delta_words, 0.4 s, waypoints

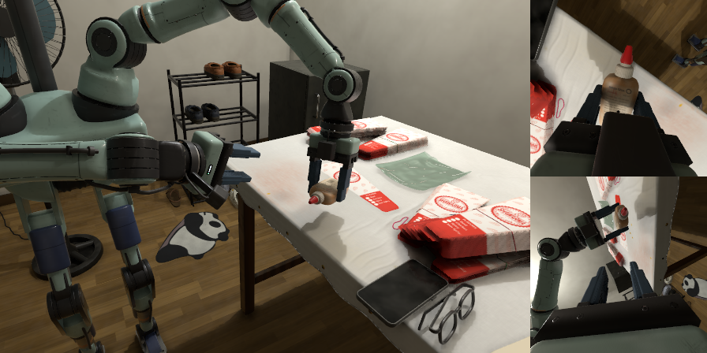R -30 281 559, 66 35 66, -33 93 -16, 40. L 141 373 619, -7 98 -21, -82 6 57, 56. Camera 449, 1 48 88, 100 -2 0

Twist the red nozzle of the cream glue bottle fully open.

R left 1 up 1 near 1 tipaway 0 L right 54 down 45 near 68 tipaway 9 ccw 10 tipright 7 close 6
